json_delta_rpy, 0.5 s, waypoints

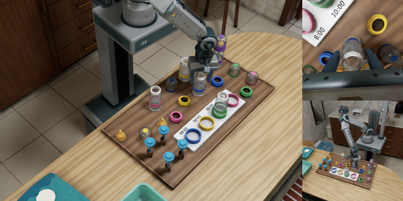R 464 -5 89, 0 0 -100, -56 -83 0, 60. Base. Camera 1181 -906 1260, -49 43 -76, 65 76 1

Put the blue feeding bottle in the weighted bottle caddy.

{"arm": {"position": {"x": -0.5, "y": -0.9, "z": -5.5}, "rotation": {"roll": -0.1, "pitch": -0.1, "yaw": 0.0}, "grip": 0.37}, "base": {"forward": 0.1, "left": 0.0, "turn_left": 0.0}}
